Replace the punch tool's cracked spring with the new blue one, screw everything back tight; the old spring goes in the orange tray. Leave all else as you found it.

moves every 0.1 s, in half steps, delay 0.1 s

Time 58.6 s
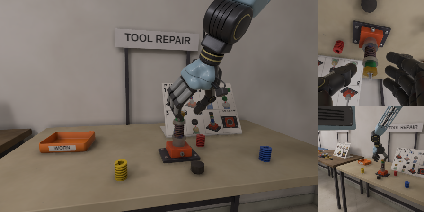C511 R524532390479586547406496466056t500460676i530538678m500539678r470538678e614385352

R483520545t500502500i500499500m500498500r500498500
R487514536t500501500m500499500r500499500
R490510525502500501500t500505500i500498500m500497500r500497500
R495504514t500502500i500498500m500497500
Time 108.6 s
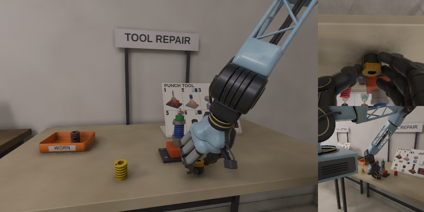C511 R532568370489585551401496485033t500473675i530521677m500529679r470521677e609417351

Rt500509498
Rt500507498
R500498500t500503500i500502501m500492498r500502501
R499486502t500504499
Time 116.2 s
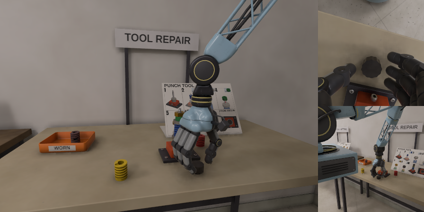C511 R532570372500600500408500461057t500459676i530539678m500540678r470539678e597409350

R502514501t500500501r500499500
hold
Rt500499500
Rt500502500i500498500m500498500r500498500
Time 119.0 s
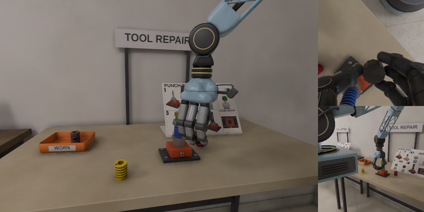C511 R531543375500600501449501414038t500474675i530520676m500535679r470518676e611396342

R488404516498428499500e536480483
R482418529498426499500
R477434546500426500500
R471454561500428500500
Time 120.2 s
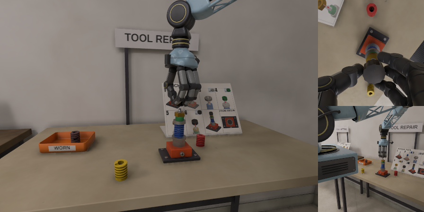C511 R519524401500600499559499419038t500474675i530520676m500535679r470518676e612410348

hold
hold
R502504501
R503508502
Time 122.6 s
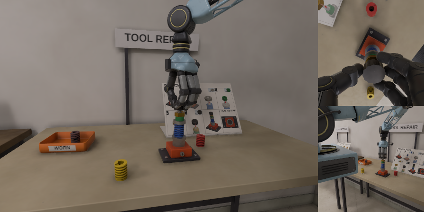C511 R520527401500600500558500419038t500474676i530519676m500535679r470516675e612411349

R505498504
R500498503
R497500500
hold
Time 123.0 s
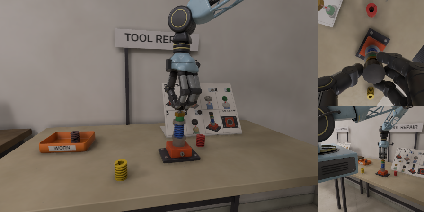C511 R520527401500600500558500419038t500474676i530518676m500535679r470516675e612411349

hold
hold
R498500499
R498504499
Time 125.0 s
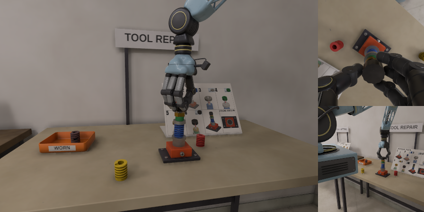C511 R521529400500600500416500445038t500473676i530518676m500534678r470516675e592390341

R501500498500594500500
R500500497500592500500
R498500496500594500500
R498500496500596500500
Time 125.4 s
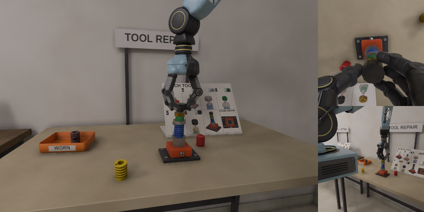C511 R521529400500600500401500512038t500473676i530518676m500534678r470517676e583384337

R496500495501598498500
R495500496501598498500
R495500496500598500500
R494500498500598500500
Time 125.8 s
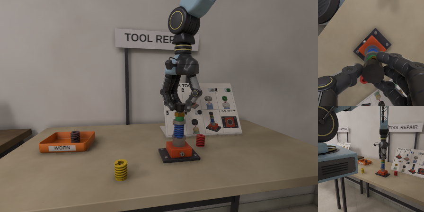C511 R521529399500600500434500575038t500473676i530518676m500534678r470517676e573380333

R494500498500600500500
R494500498500602500500e454492485
R493500499500602500500
R494500501500600500500
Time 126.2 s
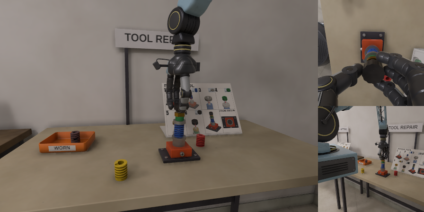C511 R520529399500600500504500600038t500473676i530518676m500534678r470517676e563377329

R494500501500600500500
R493500502500602500500
R494500505500604500500
R495500504500606500500
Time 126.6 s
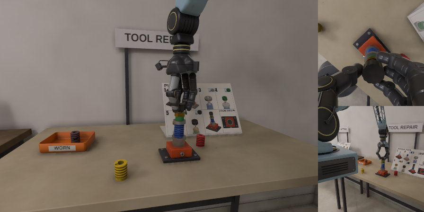C511 R519529400500600500572500569038t500473676i530518676m500534678r470517676e552377325

R496500505500606500500
R498500503498606499500e454508485
R499500504498606499500
R499500504500604500500
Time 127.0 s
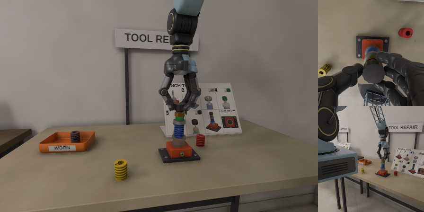C511 R519529400500600499600500497038t500474676i530518676m500534678r470517676e542378321

R500500503501602498500
R502500504500602500500
R503500502500602500500
R503500502500602500500
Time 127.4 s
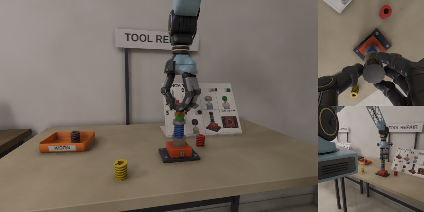C511 R520529401500600500570500429038t500474676i530518676m500535679r470517676e532381317

R503500502500600500500
R503500502500594500500
R502500501501560498500
hold
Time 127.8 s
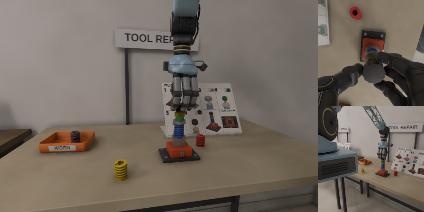C511 R520529401500600500514500401038t500474676i530518676m500535679r470517676e524384314

R499500502500502500500
hold
R498500499t500508497m500485497
R498500496t500503499m500495499
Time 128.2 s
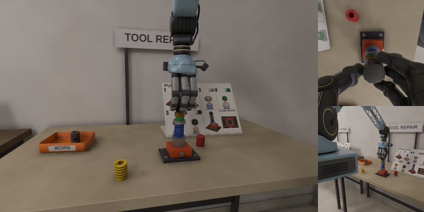C511 R520529401500600500513500401038t500474676i530518676m500535679r470517676e524384314

R497500490500496500500t500499500m500501500
R499500492500490500500i500501500r500501500e491500493
R501500493500478500500t500500499i500502500r500502500e491502493
R501502493500448500500t500500499m500502500
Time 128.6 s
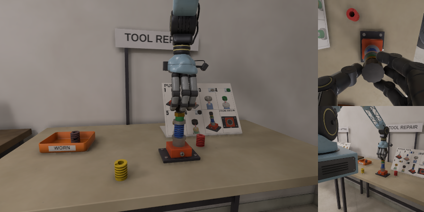C511 R520529401500600500520500402042t500471677i530519676m500536679r470517676e522384313

R501502496500418500500t500499499i500504500m500504500r500504500
R502500497498400499500t500494500i500509501m500506500r500510501
R501500498498396499500t500490499i500513501m500508499r500515501
R500500497500398500500t500489499i500513501r500514501
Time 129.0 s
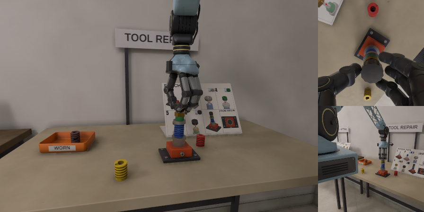C511 R520529400500600500577500436053t500466676i530527677m500541679r470526677e530381316

R501500498499398502500t500495499i500509501
R501500498499398502500t500499500m500499500r500505501
R502500501500398500500
R501500498500398500500m500497500
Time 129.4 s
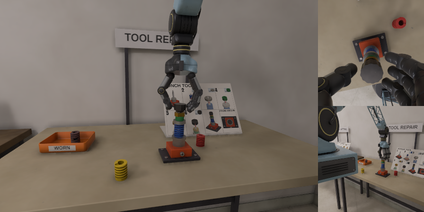C511 R520529400500600500600500507060t500461676i530536678m500544678r470536678e540378320

R500500500499400502500m500497500
R502500501499400502500m500497500
R502500501500396500500m500497500
R501500498500394500500m500497500
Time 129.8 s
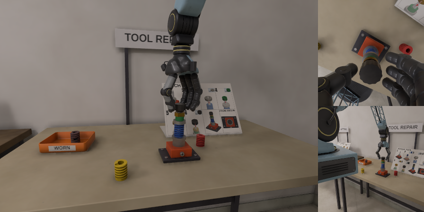C511 R520529401501600500567500574057t500461676i530536678m500541678r470536678e549378324

R500498497499396502500m500497500
R500498500499398502500m500497500
R500500500500400500500
R500500500500400500500e553508523
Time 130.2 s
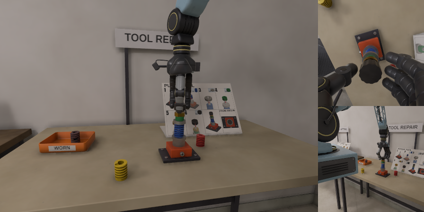C511 R520529400500600500496500600054t500461676i530536678m500537678r470536678e559378328

R500500500500398500500
R502500501499398502500
R501500498497400500500
R501500498500400500500
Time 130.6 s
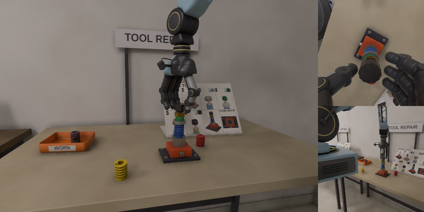C511 R520529400500600500428500570053t500461676i530536678m500537678r470536678e570380333

R501500498500400500500
R501500498500400500500
R500500500500402500500
R500500500500404500500
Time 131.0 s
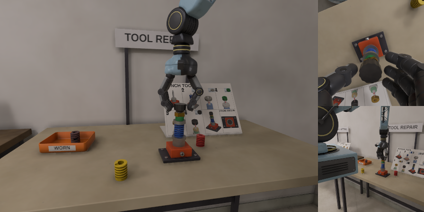C511 R520529400500600500400500502053t500461676i530536678m500537678r470536678e580383336

R501498498500404500500
R503500500499404502500
R502502501499406502500
R502500501500406500500e544530519
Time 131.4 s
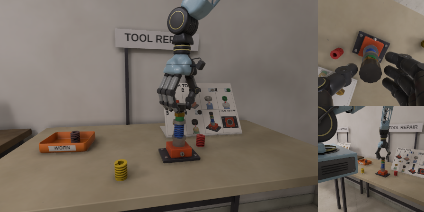C511 R520529400500600500423500436053t500461676i530536678m500537678r470536678e589388340

R500500500500406500500
R500500500500408500500
R500500500500408500500e541534516
R498500499500410500500e564560525
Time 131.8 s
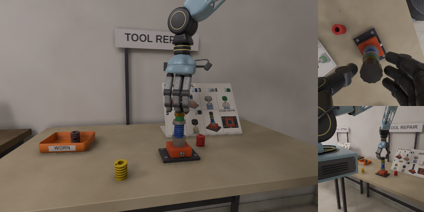C511 R520529400500600500482500402053t500461676i530536678m500537678r470536678e597395343

R500500500500412500500e569570525
R502502501500414500500
R498500499500414500500e527536511
R495500496500434500500t500503500i500497501m500496500r500496500
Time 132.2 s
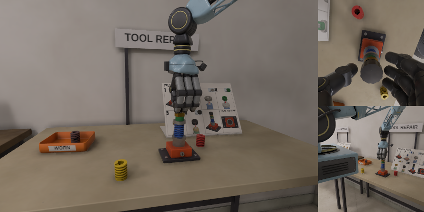C511 R520529400500600500546500411053t500461676i530536678m500537678r470536678e608406347

R500500500500470500500t500507500i500494501m500493500r500492500
R502500501500498500500t500510500i500491500m500490500r500490500
R501500498500512500500t500512500i500489500m500489500r500489500
R500500500500532500500t500512500i500488500m500501500r500489500
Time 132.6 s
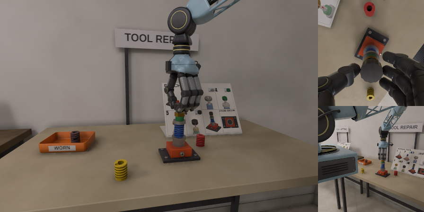C511 R520529400500600500555500416040t500468676i530527678m500531679r470527678e609407348

R500500500500560500500t500499500i500495500r500494500
R498502499500580500500i500495500r500495500e461454485
R501502496500588500500t500507498i500498499m500493499r500498499e427424474
R501498498500592500500t500514496i500496498m500491498r500496498e414418467
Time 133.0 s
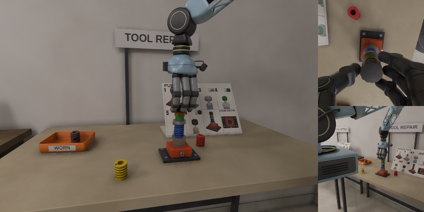C511 R520529400500600500505500400041t500468677i530520678m500532678r470519678e600397345

R500496500500594500500t500520494i500494497m500489497r500494497
R501498498500594500500m500491498
R500496497500594500500t500517495i500497499m500490498r500497499
R499496494500596500500t500515495m500488497
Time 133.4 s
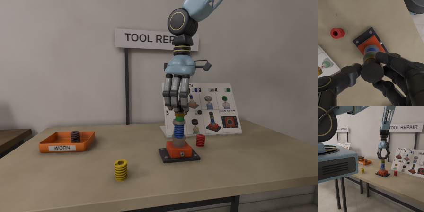C511 R520529400500600500439500421038t500472676i530515676m500532678r470514676e588388340

R498496496500598500500
R496496495500598500500
R496496495500596500500i500499500
R495496496500598500500
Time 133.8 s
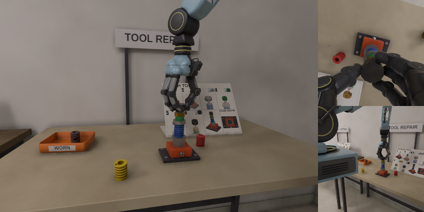C511 R521529400500600500402500481038t500472676i530515676m500532678r470514676e579383336

R495496496500600500500
R492496497500602500500
R491496498498602499500
R493496499498602499500
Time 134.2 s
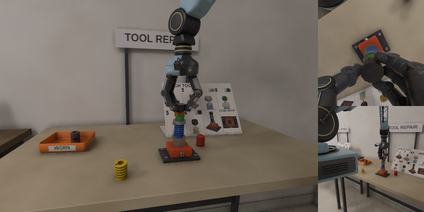C511 R521529400500600500415500553038t500471676i530515676m500532678r470514676e569380332

R493498499501602498500
R493496499501602498500
R493496502500602500500
R493498502500602500500
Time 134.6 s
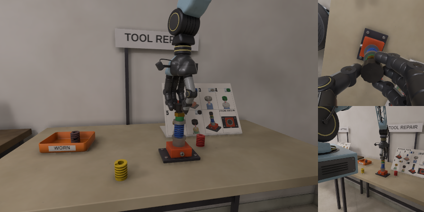C511 R521529400500600499476501597037t500471676i530515676m500532678r470514676e559378328

R495496504501602498500
R495498504501604498500
R495498504502606501500
R496496505502604501500
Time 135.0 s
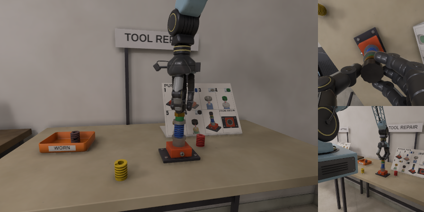C511 R520529399500600500550500586037t500471676i530515676m500532678r470514676e548377324

R496496505500602500500
R499496504500602500500
R499496504500602500500
R502496504501602498500
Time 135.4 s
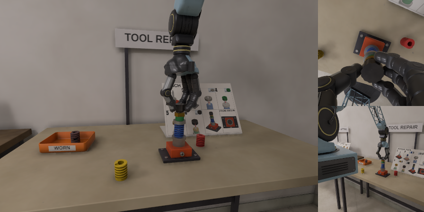C511 R520529400500600499596500528038t500472676i530515676m500532678r470514676e538379319

R502496504501602498500
R503496502500602500500e462510483
R503498502500602500500
R504498501500602500500
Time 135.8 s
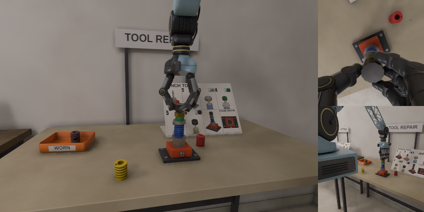C511 R520529400500600500589500454038t500472676i530515676m500532678r470514676e529381316

R503498500500600500500
R504498498500598500500
R504498498500596500500
R504498498498586499500
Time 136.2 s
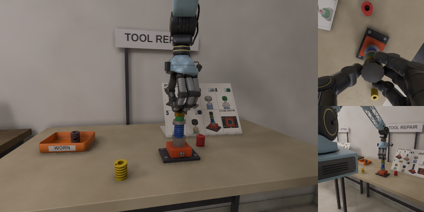C511 R520529400499600500535500406038t500472676i530515676m500533678r470514676e520385312

R502498497498550499500
hold
hold
Rt500513496m500488497
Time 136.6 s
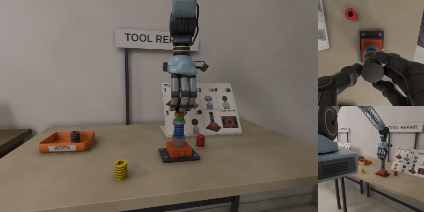C511 R520529400500600500513500401038t500472676i530515676m500533678r470514676e517387311

R504498495500496500500t500506498m500495499
R504500495500490500500t500499500m500501500
R502500494500480500500i500501500r500501500
R501500496500450500500m500501500
R502500497500418500500t500500499i500502500m500501500r500502500
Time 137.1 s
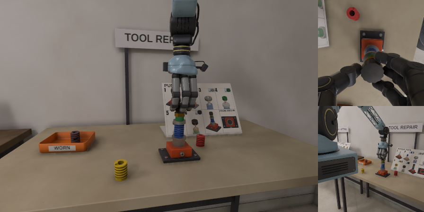C511 R520529400500600500524500403041t500469676i530515676m500534679r470514676e520385312

R500500497500402500500t500499499i500503500m500502500r500503500
R500500497498400499500t500496500i500508501m500506500r500508501
R498500499500400500500t500492500i500516502m500508500r500516502
R500500500500400500500t500490500i500517502m500508500r500518502
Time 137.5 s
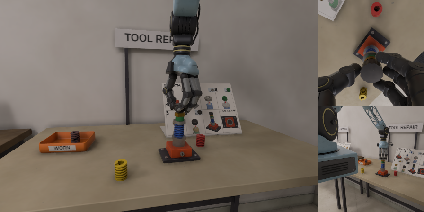C511 R520529400500600500587500450050t500466676i530523677m500539679r470522676e528382315

R501500498500400500500t500494499i500513501m500504499
R501498498499400502500t500499500m500500499r500508501
R501498498499398502500i500503500m500498500
R502498501500398500500m500498500
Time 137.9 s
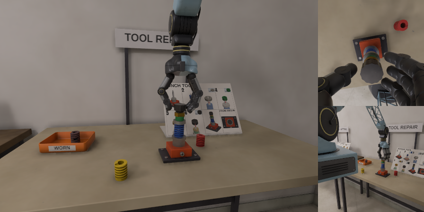C511 R520529400500600500599500514059t500460676i530535678m500542678r470535678e538379320

R500500500500400500500i500501500m500497500
R498500499500400500500m500497500
R503500500499398502500m500497500
R502500501499398502500m500497500
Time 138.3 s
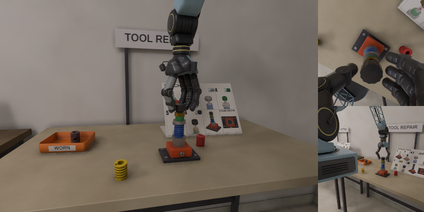C511 R520529400501600500562499578055t500461676i530536678m500539678r470536678e548378324

R502500501500396500500
R500500500500396500500
R500498500500396500500
R502498501499398502500
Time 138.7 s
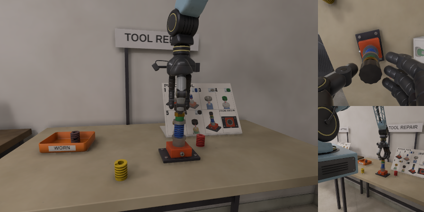C511 R520529400501600500489500599052t500461676i530536678m500537678r470536678e558378328

R501500498497400500500
R501500498500400500500
R500500500500398500500
R501500498500398500500
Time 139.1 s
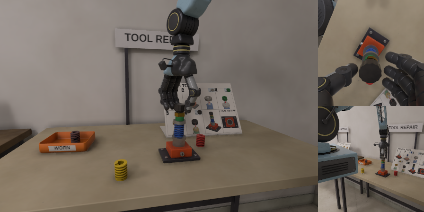C511 R520529400500600500423500564052t500461676i530536678m500537678r470536678e568379332

R501502498500400500500
R501500498500400500500
R500500500500400500500
R500502500499402502500
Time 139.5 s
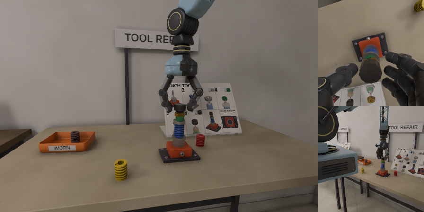C511 R520529400500600501400500494052t500461676i530536678m500537678r470536678e577383336

R502502501497404500500
R502500501500404500500e548526519
R498500499500404500500
R500500500500404500500
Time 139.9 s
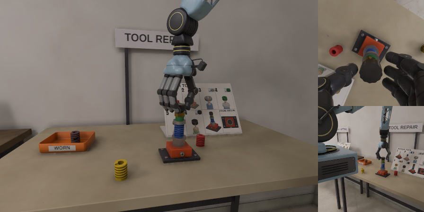C511 R520529400500600500430500429052t500461676i530536678m500537678r470536678e587388340

R500500500500406500500
R500500500500408500500
R498500499499408502500e563554526
R498502499499408502500e590584534
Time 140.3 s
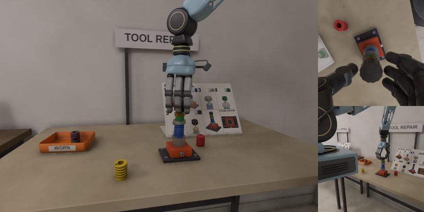C511 R520529400500600500493500400052t500461676i530536678m500537678r470536678e597395344

R503502502500410500500e581584530
R502500501502414501500t500501500r500499500
R497498498502442501500t500505500i500496500m500496500r500496500e524528508
R500500497500478500500t500508500i500493500m500492500r500492500
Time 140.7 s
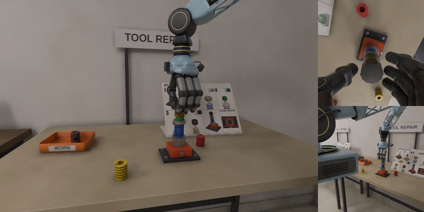C511 R520529400500600500554500416052t500462676i530536678m500537678r470536678e609408348

R503500500500502500500t500511500i500490500m500490500r500490500
R502500501500514500500t500512500i500489500m500489500r500488500
R500498500500538500500t500501500i500488500m500501500r500489500
R500500500500566500500t500504499i500501500m500497499r500500499
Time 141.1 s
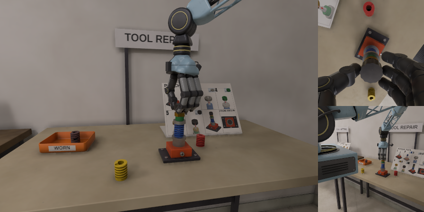C511 R520529400500600500551500414040t500469677i530525678m500532679r470524678e608407348

R500500500500582500500t500510497i500501499m500493498r500501499e464458487
R500500497500588500500t500515495i500500498m500489497r500499498e433430476
R500500497500592500500t500515494i500497498e412418467
R500498497500594500500t500516495i500496499m500488497r500495499
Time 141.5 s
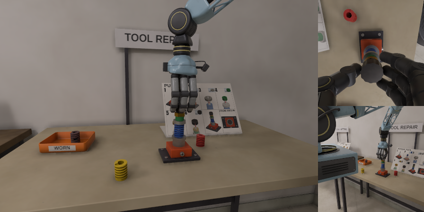C511 R520529400500600500493500400039t500470676i530523677m500532678r470522677e596394343

R501498498500594500500
R500498497500594500500
R497498498500596500500m500487497
R495498496500596500500
